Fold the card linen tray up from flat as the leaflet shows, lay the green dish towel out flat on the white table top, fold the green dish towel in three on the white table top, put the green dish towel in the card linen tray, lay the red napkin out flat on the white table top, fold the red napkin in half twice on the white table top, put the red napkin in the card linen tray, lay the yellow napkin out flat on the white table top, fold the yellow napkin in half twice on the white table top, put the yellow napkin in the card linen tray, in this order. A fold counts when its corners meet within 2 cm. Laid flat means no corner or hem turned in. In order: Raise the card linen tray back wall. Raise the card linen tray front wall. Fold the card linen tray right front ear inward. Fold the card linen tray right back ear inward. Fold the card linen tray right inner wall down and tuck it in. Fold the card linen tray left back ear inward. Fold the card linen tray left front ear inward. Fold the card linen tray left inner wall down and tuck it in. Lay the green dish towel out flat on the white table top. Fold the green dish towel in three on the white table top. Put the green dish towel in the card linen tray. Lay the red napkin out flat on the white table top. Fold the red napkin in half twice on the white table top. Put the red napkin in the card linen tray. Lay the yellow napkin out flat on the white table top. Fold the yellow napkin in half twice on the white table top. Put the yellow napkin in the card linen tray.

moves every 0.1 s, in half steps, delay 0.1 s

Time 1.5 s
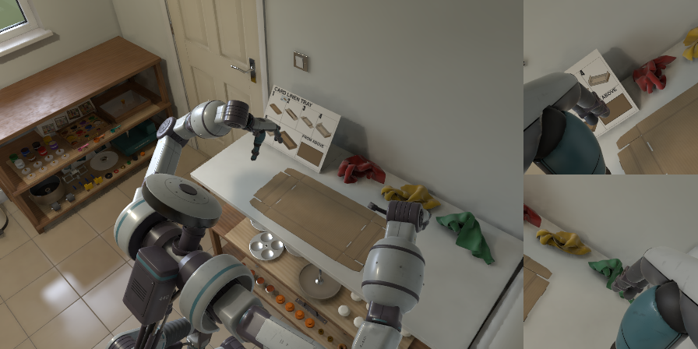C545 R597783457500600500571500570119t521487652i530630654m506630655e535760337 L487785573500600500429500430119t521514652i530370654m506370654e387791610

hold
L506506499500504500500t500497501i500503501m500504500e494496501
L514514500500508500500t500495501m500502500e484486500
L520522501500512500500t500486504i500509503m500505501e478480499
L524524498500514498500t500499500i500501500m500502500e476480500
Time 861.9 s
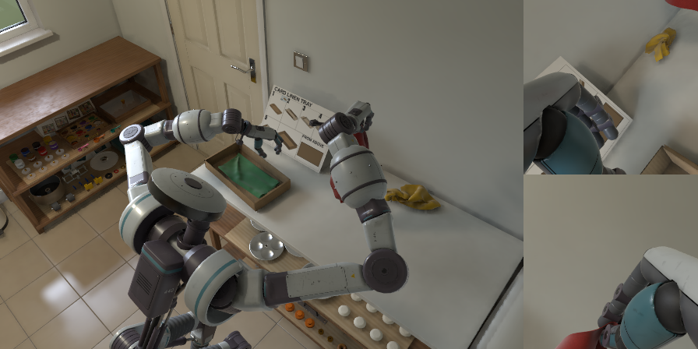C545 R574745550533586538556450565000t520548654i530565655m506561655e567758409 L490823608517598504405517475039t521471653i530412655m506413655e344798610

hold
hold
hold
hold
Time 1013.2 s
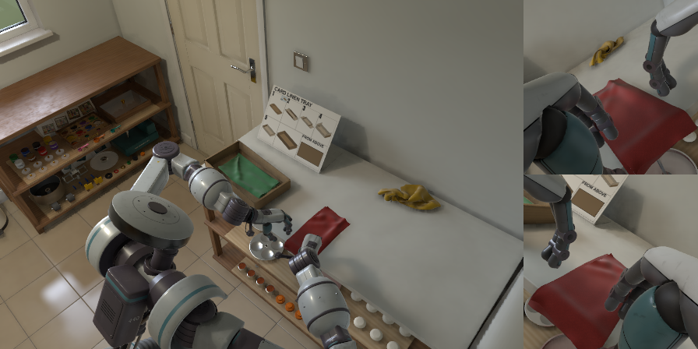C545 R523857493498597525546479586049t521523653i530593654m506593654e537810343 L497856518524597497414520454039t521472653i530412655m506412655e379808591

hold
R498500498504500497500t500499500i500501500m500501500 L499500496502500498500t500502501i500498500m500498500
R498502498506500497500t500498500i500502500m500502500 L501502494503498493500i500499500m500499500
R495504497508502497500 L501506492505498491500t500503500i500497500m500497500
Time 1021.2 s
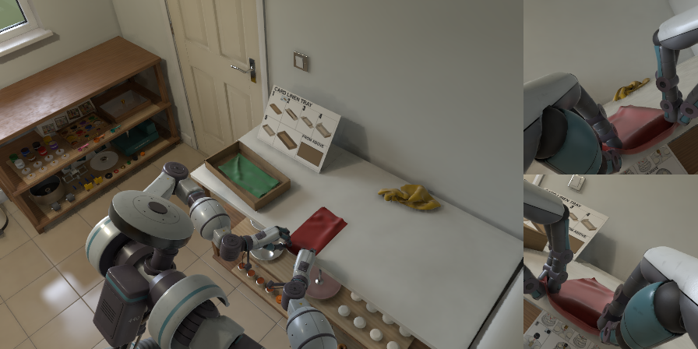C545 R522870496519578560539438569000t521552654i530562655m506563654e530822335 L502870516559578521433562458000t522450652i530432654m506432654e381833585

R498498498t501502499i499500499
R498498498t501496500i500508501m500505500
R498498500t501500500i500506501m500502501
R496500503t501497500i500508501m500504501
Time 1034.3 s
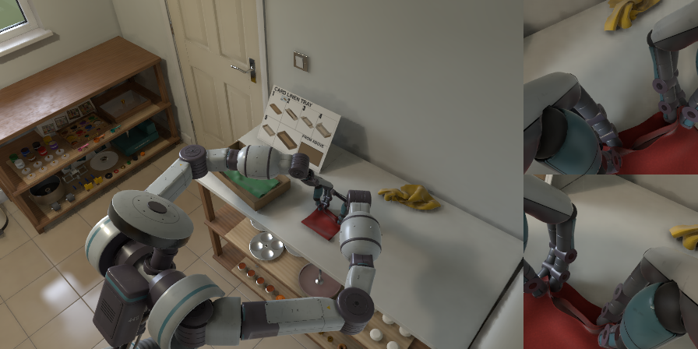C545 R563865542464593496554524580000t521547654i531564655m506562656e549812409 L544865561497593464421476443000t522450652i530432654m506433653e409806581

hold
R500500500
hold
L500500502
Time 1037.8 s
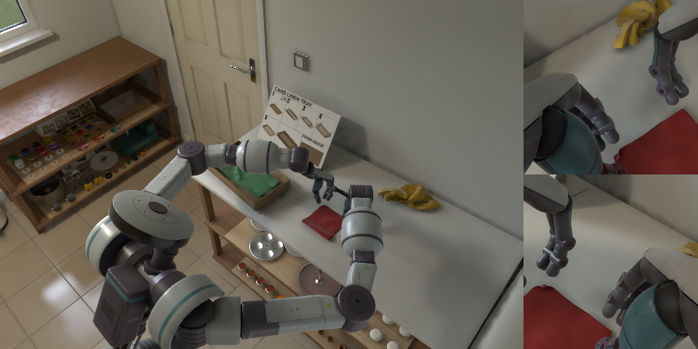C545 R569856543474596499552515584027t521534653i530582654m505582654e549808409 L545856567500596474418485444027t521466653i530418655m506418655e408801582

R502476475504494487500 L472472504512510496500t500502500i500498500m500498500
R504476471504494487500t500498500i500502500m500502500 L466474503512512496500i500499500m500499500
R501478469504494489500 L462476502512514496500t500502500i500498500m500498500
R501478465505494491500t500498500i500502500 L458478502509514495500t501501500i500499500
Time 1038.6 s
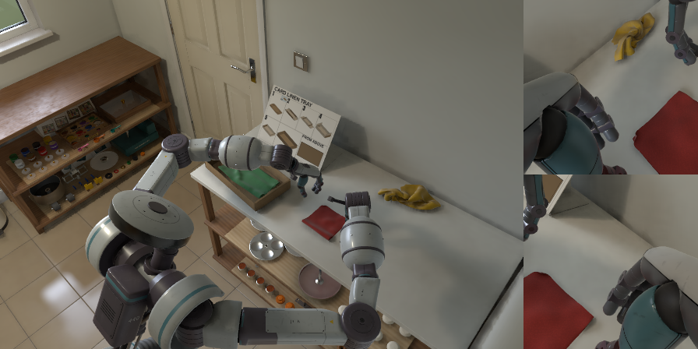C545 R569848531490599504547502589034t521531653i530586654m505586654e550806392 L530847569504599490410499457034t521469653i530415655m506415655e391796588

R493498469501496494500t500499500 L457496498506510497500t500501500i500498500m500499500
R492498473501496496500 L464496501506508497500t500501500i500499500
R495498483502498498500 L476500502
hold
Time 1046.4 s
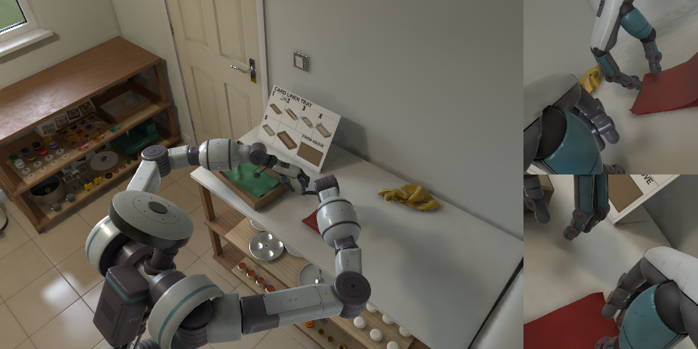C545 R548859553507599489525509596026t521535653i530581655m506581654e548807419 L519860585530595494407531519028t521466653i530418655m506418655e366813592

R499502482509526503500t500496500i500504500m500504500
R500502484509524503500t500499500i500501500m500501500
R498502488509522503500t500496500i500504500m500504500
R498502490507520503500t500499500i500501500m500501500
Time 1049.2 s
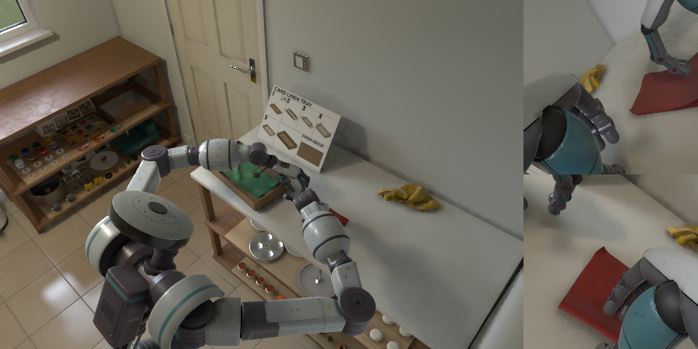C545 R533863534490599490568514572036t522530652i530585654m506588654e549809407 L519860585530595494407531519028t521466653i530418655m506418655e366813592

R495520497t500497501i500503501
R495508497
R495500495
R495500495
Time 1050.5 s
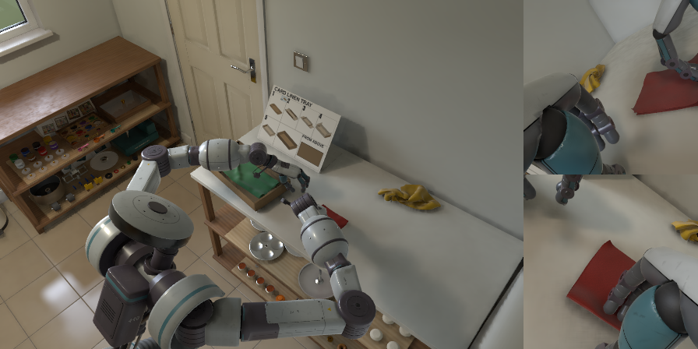C545 R531866531490599490568514572040t521528654i530588655m506589654e549811406 L519860585530595494407531519028t521466653i530418655m506418655e366813592

R495500493
R497500494
R497500494
R495500495
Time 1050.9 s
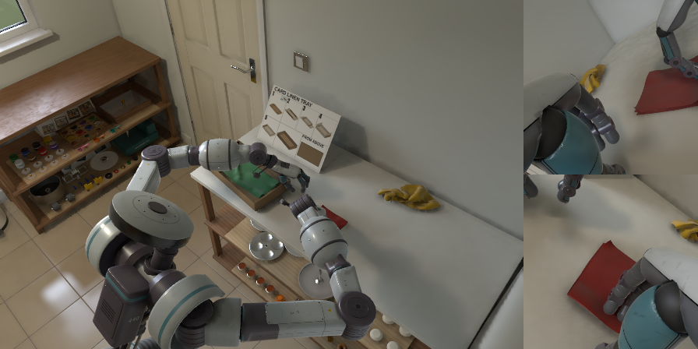C545 R530866530490599490568514572040t521528654i530588655m506589654e549811405 L519860585530595494407531519028t521466653i530418655m506418655e366813592

hold
R498500498
hold
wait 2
R500494500
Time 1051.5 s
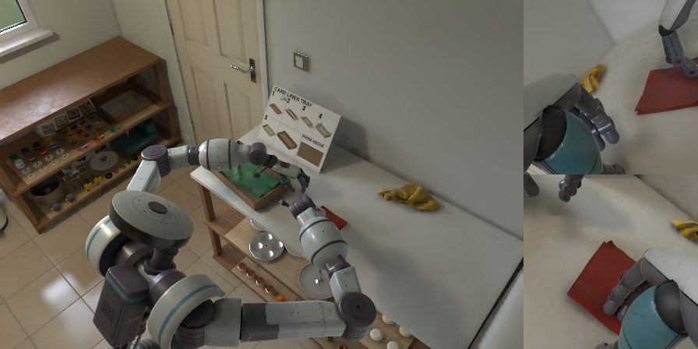C545 R529866529490599490568514572040t521528654i530588655m506589654e549811404 L519860585530595494407531519028t521466653i530418655m506418655e366813592

R500488500
R500482502
R500482502
R503482504
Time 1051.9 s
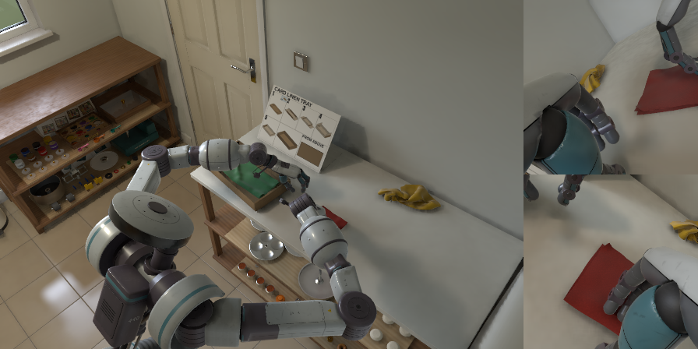C545 R529863530490599490568514572040t521528654i530588655m506589654e549810404 L519860585530595494407531519028t521466653i530418655m506418655e366813592

R505484505
R507484509e501486508
R512488510
R514490512
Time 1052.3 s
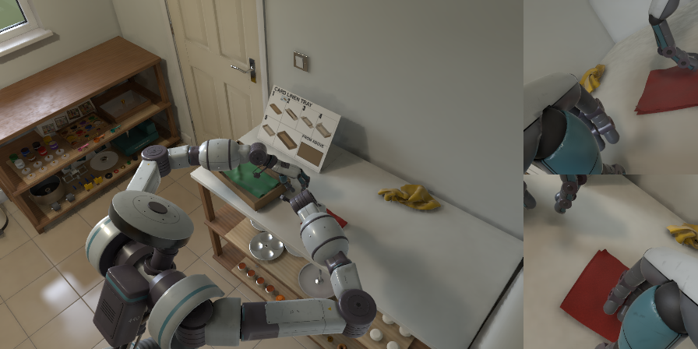C545 R530860531490599490568514572040t521528654i530588655m506589654e550809405 L519860585530595494407531519028t521466653i530418655m506418655e366813592

R514492510
R507496507
hold
hold
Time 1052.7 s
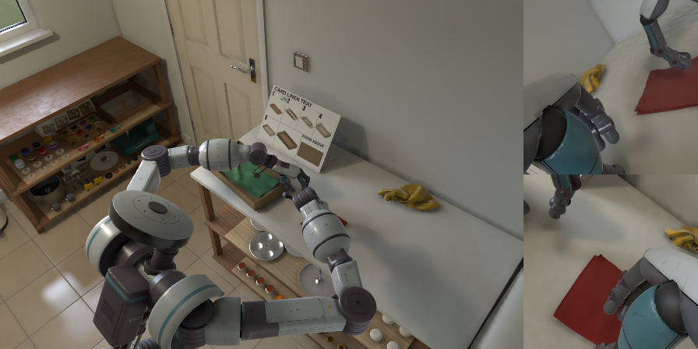C545 R533859533490599490568514572040t521528654i530588655m506589654e550808407 L519860585530595494407531519028t521466653i530418655m506418655e366813592

hold
R506500501500510498500 L496496499
R512500502502518498500t500499500i500501500 L492494499
R515500504501522496500 L490490500500498502500
R517500504501524496500 L490490500
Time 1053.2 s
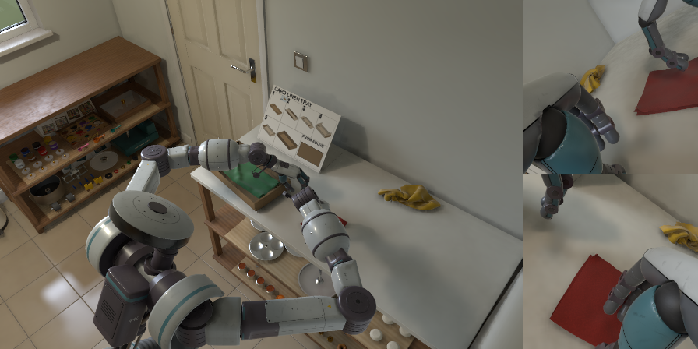C545 R534859533490599491573513567040t521528654i530588655m506589654e550808408 L518859585530595494407531519028t521466653i530418655m506418655e365813592

R517502505503528495500t500498500i500501500m500502501 L488488500500498502500
R519504505503532495500t500499500e499498518 L486490498501498504500e488482504
R519506503501534494500t500498500i500502500m500502500e497496523 L486488498e488480504
R519504503501534494500t500499500i500501500e496500527 L486486498501498504500
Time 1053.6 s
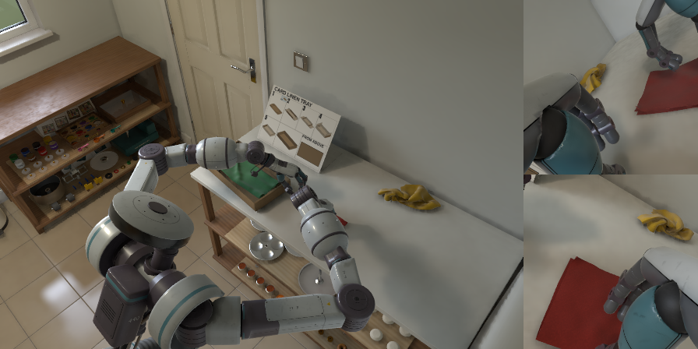C545 R537859534491600495585510552043t521526653i530589655m506590655e549808411 L515857585529596495406529518028t521466653i530418655m506418655e363811592

R517506505503534493500t500498500i500502500m500502500e496504527 L486486500
R515508506503536493500t500499500i500501500m500501500 L486488498501498504500
R513510506501534494500t500498500i500502500m500501500 L486490498501498504500
R511512504499532494500t500499500i500501500 L488486500
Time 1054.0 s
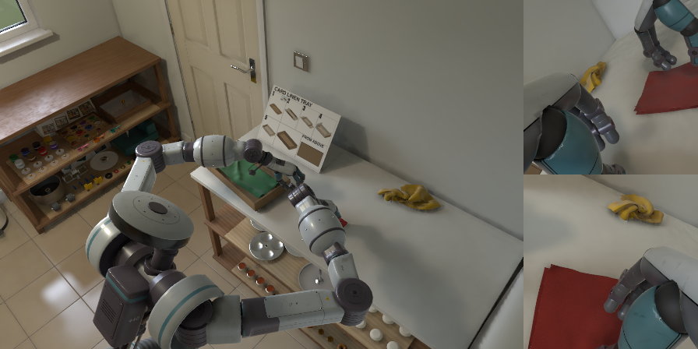C545 R541861535495600499596506529046t521525653i530591655m506592655e549809416 L512855584526596495405527517028t521466653i530418655m506418655e360808593

R510516502499530494500t500498500m500501500 L490490498500498502500
R507518503501526494500 L490490498500498502500
R507520503499522494500i500501500m500501500 L491492497500498502500
R506518501499520496500e493506523 L492494499500498502500
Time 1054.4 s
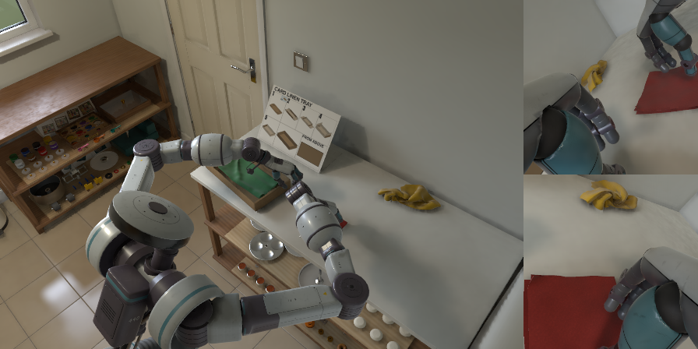C545 R544863536498600500600502508048t521524653i530592655m506592655e547812422 L510852584525597496405525516028t521466653i530418655m506418655e358806593

R502514502500512498500e496502515 L494496499
R502512500
R500512500
R500512500
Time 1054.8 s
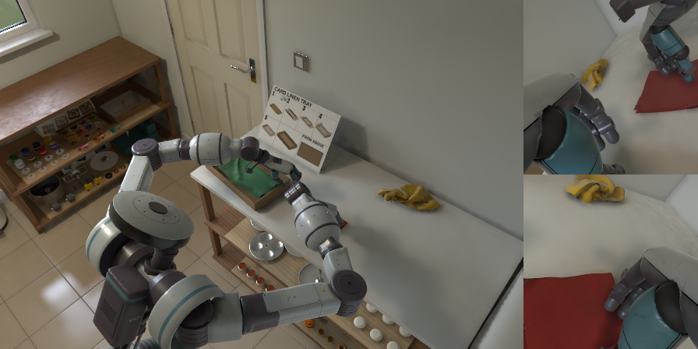C545 R544867536500600500600500498049t521523653i530593655m506593655e546813425 L508851584524597497404525515028t521466653i530418655m506418655e357805593

R500510500
R500510498
R500510498
Rt501500500
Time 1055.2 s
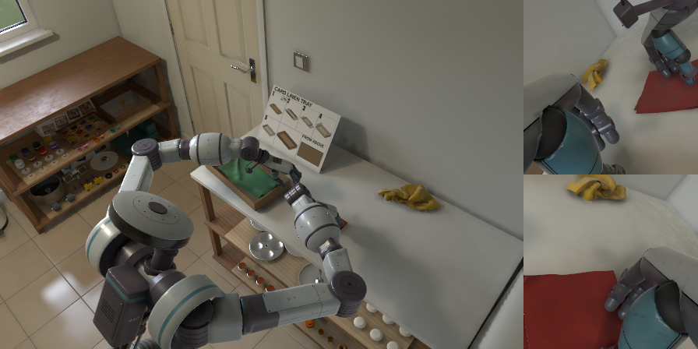C545 R544868536500600500600500499049t521523653i530593655m506593655e546814425 L508851584524597497404525515028t521466653i530418655m506418655e357805593

hold
Rt501499500
hold
Ri500499499
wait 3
Ri500500501
R500510500500494500500
R498508498500486500500
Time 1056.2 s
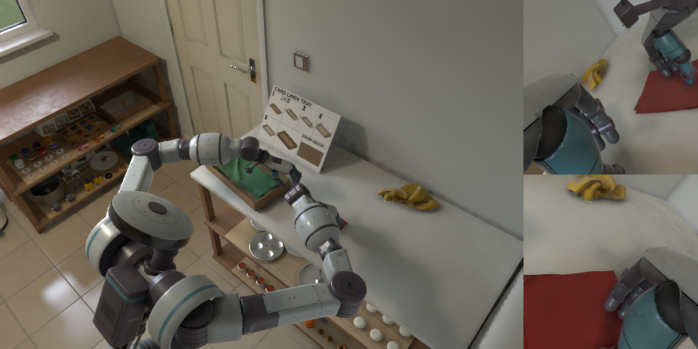C545 R544868536500600500600500499049t521523653i530593654m506593654e546814424 L508851584524597497404525515028t521466653i530418655m506418655e357805593

R496508499500480500500
R496510499500478500500
R494510499500478500500i500500499m499501500
R494508499498478500500t499499500
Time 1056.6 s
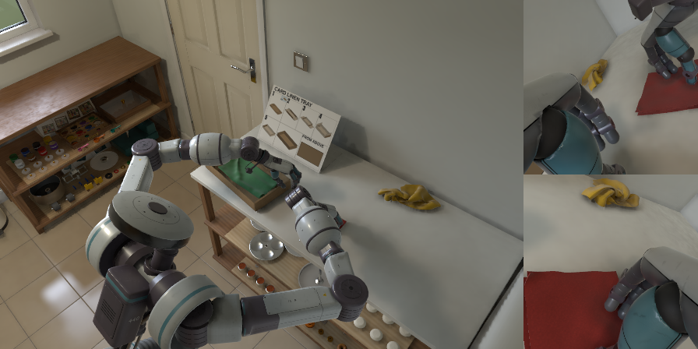C545 R544868536500600500599500512049t523523653i530593655m506593654e547813421 L508851584524597497404525515028t521466653i530418655m506418655e357805593

R495508497498478500500t498498500
R495508497500476500500
R493508497500476500500m501500500
R493510497500474500500t497498501i500500501 L502500500
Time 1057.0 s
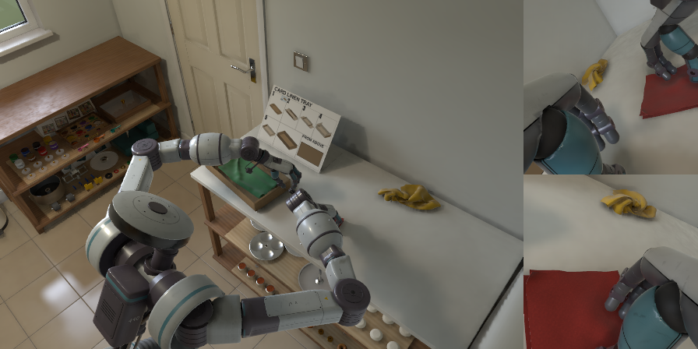C545 R543868536500600500596500528049t523524653i530593654m505593654e548813417 L508851584524597497404525515028t521466653i530418655m506418655e357805593

R493510497500474500500
R493508497500472500500t497497501
R493510497500472500500
R495510497500470502500
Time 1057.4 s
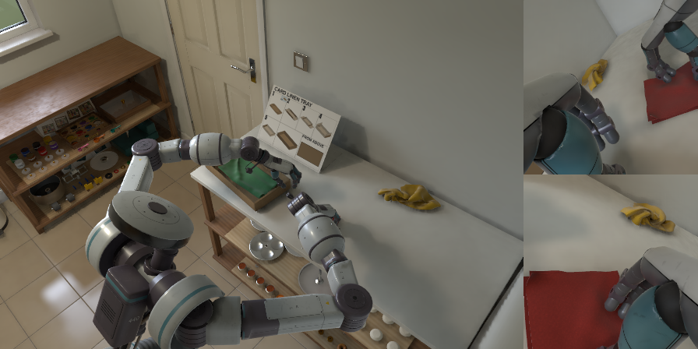C545 R542868535500600499589500545049t521524654i530593655m506593654e549813412 L509851584524597497404525515028t521466653i530418655m506418655e358805593

R493510497500468502500t498497500
R493510497502468500500
R491508497502468500500t499497499
R491508497500466500500
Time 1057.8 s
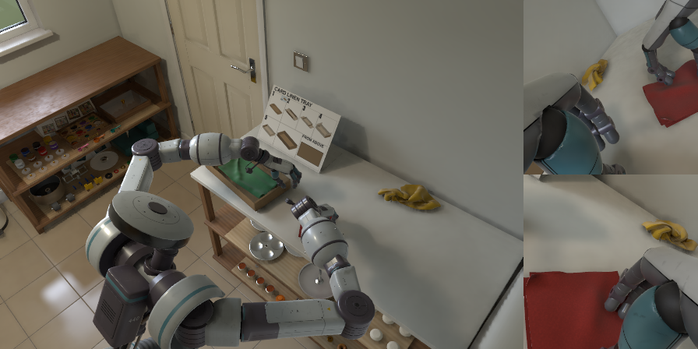C545 R540868535500600500578500563050t521523654i530593655m506593654e549813407 L509851584524597497404525515028t521466653i530418655m506418655e358805593

R493510495500466500500
R493508497500464502500
R491508497500464502500t500499500
R491510497500464502500
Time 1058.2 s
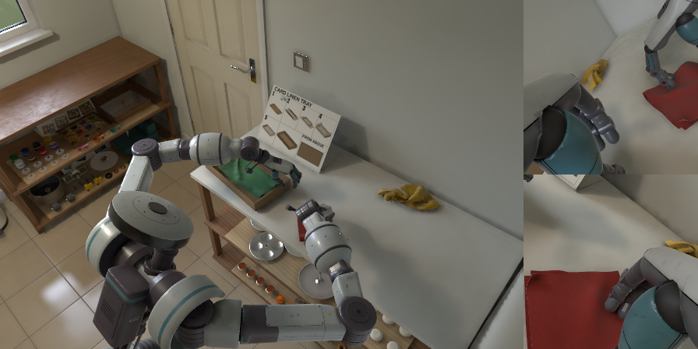C545 R539868535500600499561500579051t520521653i529593655m506593654e549813401 L509851584524597497404525515028t521466653i530418655m506418655e358805593

R491508497500464502500i501499499
R491508497500462502500t500500501
R491508497498462502500t501502500i500498500
R493508497498462502500t501506500i500496500m500498500
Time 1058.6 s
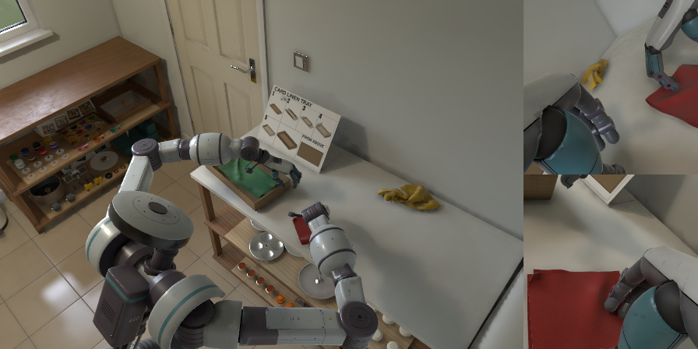C545 R537868534500600500539500592050t521523653i530592654m506593654e550812397 L508851584524597497404525515028t521466653i530418655m506418655e358805593

R493510497500464502500t500510499i500493500m500497500
R493510495500464502500t500508499
R491508497500464500500t500504500m500498500
R491508497500464500500m500498500
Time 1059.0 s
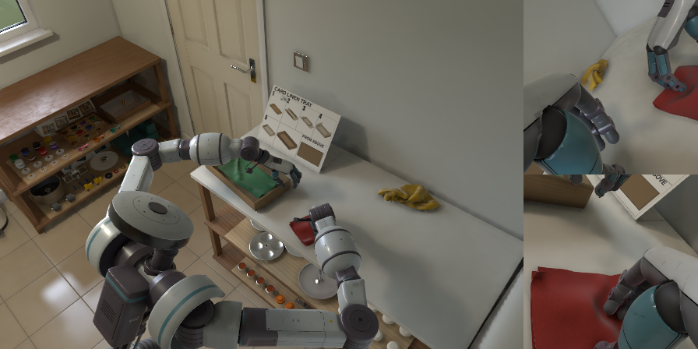C545 R536868534500600499514501599037t522531652i530587654m506590654e550812395 L509851584524597497404525515028t521466653i530418655m506418655e358805593

R491508497500464502500t499499500
R493510497498466502500m500498500
R495508497498468502500t499498500
R493508497498468500500t499498501
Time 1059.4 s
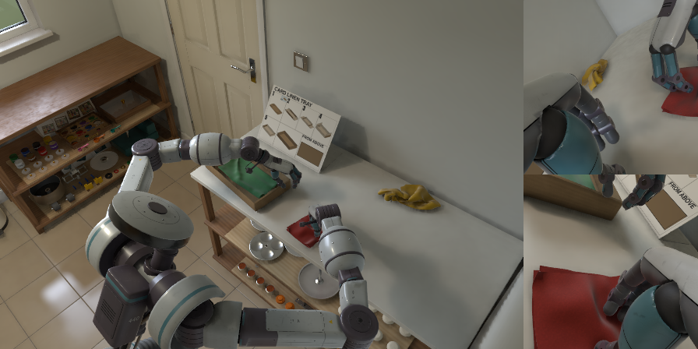C545 R535868533500600500490500599035t522531652i530585654m506588654e549813395 L509851584524597497404525515028t521466653i530418655m506418655e358805593

R494508499500468500500t500498501
R492510499500470500500
R493510497498472502500
R493510497498472502500
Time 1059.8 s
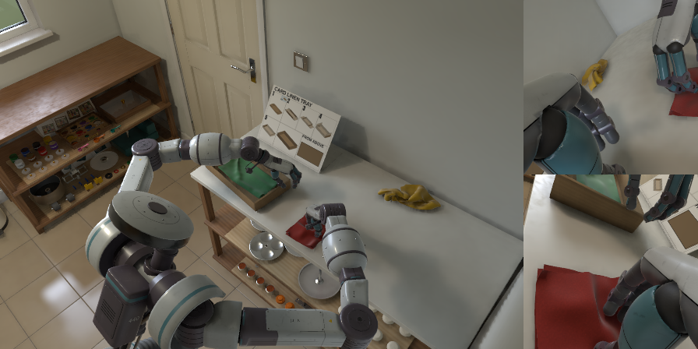C545 R533868533501600500469500595036t522530653i530585654m506587654e549814396 L508851584524597497404525515028t521466653i530418655m506418655e358805593

R496508499500472500500
R496508499500474500500
R496510499500476500500
R496510499498476502500
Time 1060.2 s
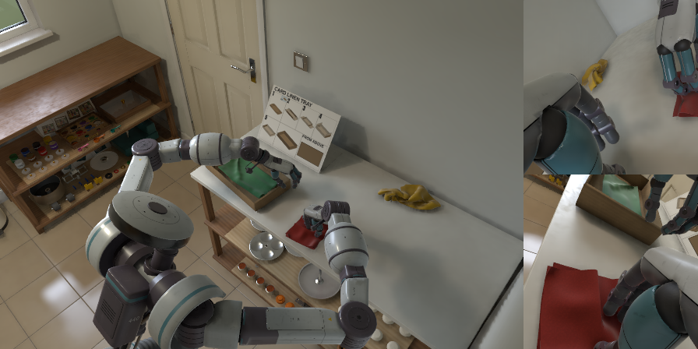C545 R532868533501600500452501588036t523530653i530585654m506587654e549815399 L509851584524597497404525515028t521466653i530418655m506418655e358805593

R496508499498476502500
R496508499500478500500
R496508499500478500500
R496510499500478500500
